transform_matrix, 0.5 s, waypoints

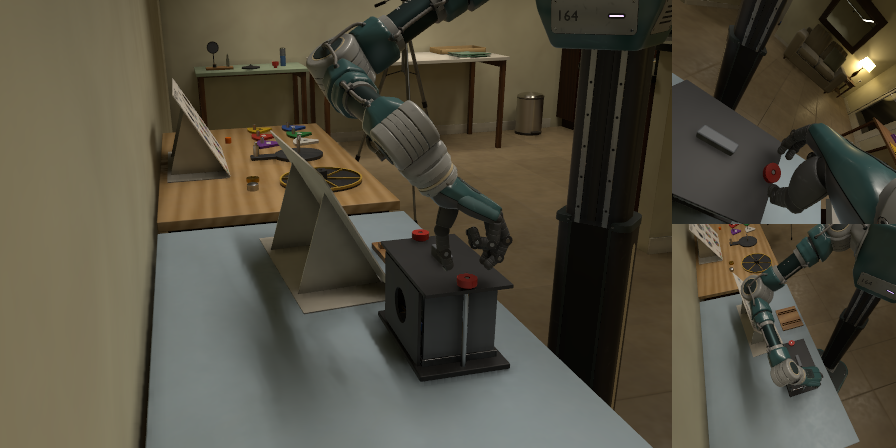R 384 -31 191, 1 0 -100, -77 64 0, 44, tips 15 17 124, 24 76 125, 6 76 125, -10 40 66, -21 39 60. Base. Camera 1208 411 575, -72 -61 -33, -64 77 -2
matrix: -0.643 -0.766 0.008 0.384 -0.766 0.643 0.002 -0.031 -0.006 -0.005 -1.000 0.191; gripper: 0.044; thumb: 0.015 0.017 0.124; index: 0.024 0.076 0.125; middle: 0.006 0.076 0.125; ring: -0.010 0.040 0.066; little: -0.021 0.039 0.060
base: 0.000 0.000 0.000

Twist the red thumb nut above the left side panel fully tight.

matrix: -0.619 -0.785 0.004 0.384 -0.785 0.619 0.005 -0.028 -0.006 0.000 -1.000 0.164; thumb: 0.015 0.016 0.124; ring: -0.010 0.040 0.065
